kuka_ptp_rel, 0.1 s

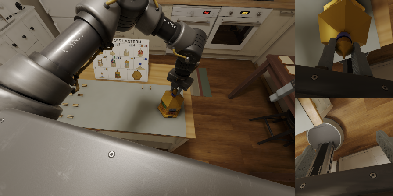R joints -26 135 30 127 -60 28 157, 403 -377 433, 0 0 -100, 0 -100 0, 110. L joints 103 -11 -124 84 -55 17 -20, 501 -35 223, 0 0 -100, -43 -90 0, 28. Torso joints 872. Base. Head 15 59. Camera 115 17 752, 49 13 -86, 26 -97 0

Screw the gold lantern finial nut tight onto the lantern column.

R: PTP_REL {A1 -0.10, A2 -0.08, A3 -0.04, A4 0.10, A5 0.05, A6 -0.19, A7 0.05}
L: PTP_REL {A1 -0.24, A2 0.02, A3 0.21, A4 0.03, A5 -0.28, A6 -0.39, A7 -11.14}
L: GRIP(0.0)
SET_torso({t1 1.1})
